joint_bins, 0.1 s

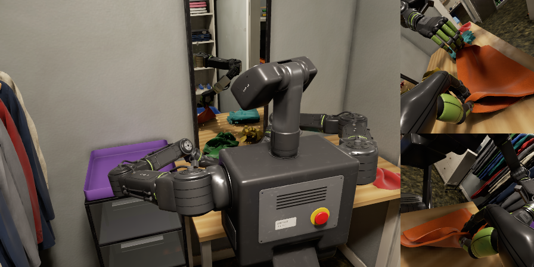R joints 85 40 -92 78 134 -84 -94, 447 -142 930, -10 14 -99, -59 79 17, 3, tips 18 40 123, 21 58 126, 4 57 124, -13 52 122, -27 54 109. L joints 71 37 -80 89 107 -54 -48, 485 47 886, 1 -14 -99, -3 99 -14, 1, tips 17 -45 121, 19 -61 125, 3 -61 126, -13 -54 122, -28 -56 109. Torso joints 407. Base. Camera -564 313 1580, 90 -18 -40, -22 -97 -6

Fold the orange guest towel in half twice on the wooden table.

125 126 129 121 129 131 128 0 128 128 128 128 128 128 128 128 128 128 128 128 128 128 128 126 126 129 121 129 127 122 0 128 128 128 128 128 128 128 128 128 128 128 128 128 128 128 128 128 128 128
